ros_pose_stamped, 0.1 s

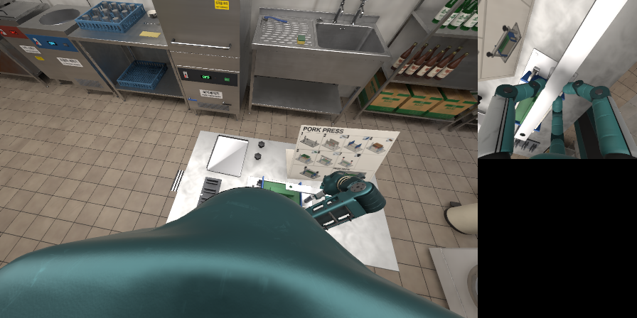R 339 -302 160, 1 0 -100, -100 -1 -1, 27, tips 0 -30 153, 16 9 149, -15 9 151. Base. Camera 95 11 811, 47 8 -88, 17 -99 0
pose: {position: {x: 0.3393, y: -0.3017, z: 0.1604}, orientation: {x: -0.709, y: 0.705, z: -0.005, w: 0.002}}
gripper: {position: 0.0271}
thumb: {thumb_x: 0.0000, thumb_y: -0.0299, thumb_z: 0.1525}
index: {index_x: 0.0159, index_y: 0.0092, index_z: 0.1494}
middle: {middle_x: -0.0149, middle_y: 0.0086, middle_z: 0.1510}
base: {forward: 0.0000, left: 0.0000, turn_left: 0.000}

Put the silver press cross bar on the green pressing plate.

pose: {position: {x: 0.3391, y: -0.2765, z: 0.1613}, orientation: {x: -0.709, y: 0.705, z: -0.007, w: 0.006}}
gripper: {position: 0.0120}
thumb: {thumb_x: 0.0000, thumb_y: -0.0091, thumb_z: 0.1436}
index: {index_x: 0.0149, index_y: -0.0028, index_z: 0.1464}
middle: {middle_x: -0.0078, middle_y: -0.0054, middle_z: 0.1449}
